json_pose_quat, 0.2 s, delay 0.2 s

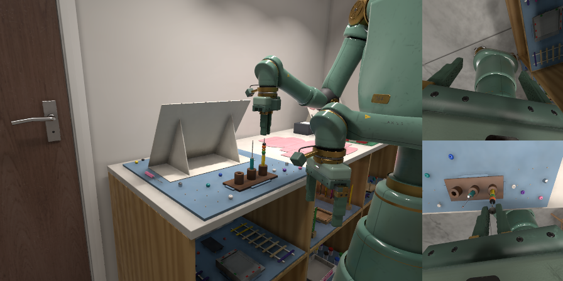R 387 -208 979, 0 0 -100, -72 -70 0, 14. L 334 100 848, 0 0 -100, 0 -100 0, 110. Base. Camera 657 617 1142, -9 -97 -23, -100 10 0
{"right": {"position": [0.387, -0.208, 0.979], "rotation": [0.001, -0.921, 0.390, -0.001], "gripper": 0.014}, "left": {"position": [0.334, 0.100, 0.848], "rotation": [0.000, -1.000, 0.000, 0.000], "gripper": 0.110}, "base": [0.000, 0.000, 0.000]}

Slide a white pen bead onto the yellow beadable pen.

{"right": {"position": [0.387, -0.206, 0.972], "rotation": [0.001, -0.921, 0.390, -0.002], "gripper": 0.011}, "left": {"position": [0.334, 0.099, 0.848]}}
